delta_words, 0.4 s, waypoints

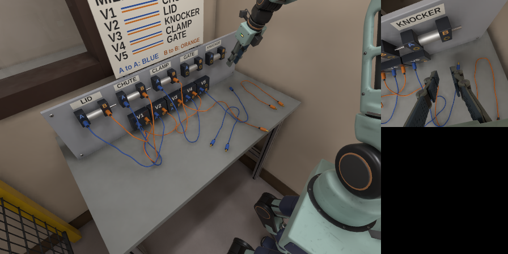R 179 425 811, -26 91 32, 79 1 61, 30. Camera 1420, -3 72 69, 100 4 0

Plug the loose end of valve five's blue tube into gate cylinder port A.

R right 23 down 88 away 31 cw 2
